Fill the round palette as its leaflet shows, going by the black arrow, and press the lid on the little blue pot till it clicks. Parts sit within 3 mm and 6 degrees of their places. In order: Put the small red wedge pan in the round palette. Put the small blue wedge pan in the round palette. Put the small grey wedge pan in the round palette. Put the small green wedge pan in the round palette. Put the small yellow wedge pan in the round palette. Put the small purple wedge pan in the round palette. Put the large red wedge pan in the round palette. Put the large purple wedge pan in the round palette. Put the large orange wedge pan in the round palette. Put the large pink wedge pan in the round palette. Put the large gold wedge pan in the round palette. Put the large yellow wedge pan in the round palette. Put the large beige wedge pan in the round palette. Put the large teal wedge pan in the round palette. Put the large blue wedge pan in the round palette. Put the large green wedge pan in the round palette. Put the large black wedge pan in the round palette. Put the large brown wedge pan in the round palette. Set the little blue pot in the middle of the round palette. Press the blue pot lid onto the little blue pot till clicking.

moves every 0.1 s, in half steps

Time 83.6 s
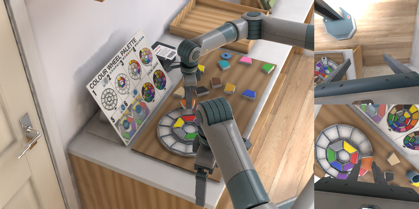C543 R523807574501600500494500600041e592745623 L528743425500600500462500407128e561711356

R498524499
R503520500
hold
hold
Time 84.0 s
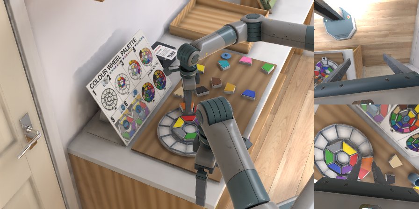C543 R523810574500600500494500600041e592746622 L528743425500600500462500407128e562711356

R502500501
hold
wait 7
R506504502
R506512502
